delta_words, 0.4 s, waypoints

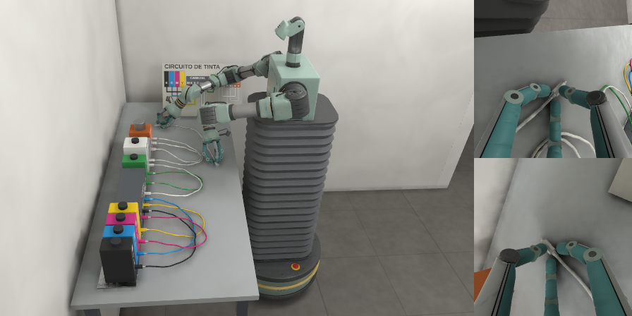R -366 1166 2031, -64 76 -8, 76 65 10, 20, tips 0 -20 146, 16 6 145, -17 5 145. L -53 1166 1698, 23 77 -60, 27 -64 -72, 19, tips 0 19 147, 15 -5 145, -17 -5 145. Base. Camera 1181, 3 56 83, 100 -4 0

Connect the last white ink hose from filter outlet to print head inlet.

R down 6 tipaway 0 open 9t500500500i502510503m498510503 L down 4 near 2 tipaway 0 close 19t500500500i486504494m513503497 B500500500
